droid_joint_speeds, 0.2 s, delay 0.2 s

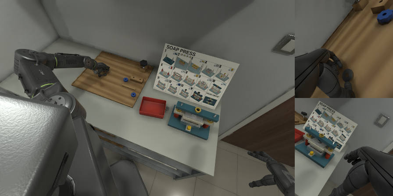R joints 62 54 -49 98 95 -68 -5, 542 -187 251, -10 26 -96, 72 68 12, 81, tips 13 -10 103, 18 89 104, 3 90 105, -11 90 102, -24 88 86. L joints 93 110 -131 80 112 -16 -21, 263 682 14, 0 0 -100, -91 -42 0, 24, tips 14 -14 90, 14 -65 92, 5 -36 62, -8 -33 55, -18 -33 50. Torso joints 790. Base. Camera 187 -57 753, 29 47 -83, 88 -47 4

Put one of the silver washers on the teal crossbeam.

[0.00, 0.00, 0.00, 0.00, 0.00, 0.00, 0.00, 0.00, 0.000, 0.000, 0.000, 0.000, 0.000, 0.000, 0.000, 0.000, 0.000, 0.000, 0.000, 0.000, 0.000, 0.000, 0.000, 0.01, -0.01, -0.03, 0.00, 0.01, 0.02, 0.00, 0.70, 0.000, 0.000, 0.000, 0.000, 0.000, 0.000, 0.000, 0.000, 0.000, 0.000, 0.000, 0.000, 0.000, 0.000, 0.000, 0.000, 0.000, 0.000, 0.00]
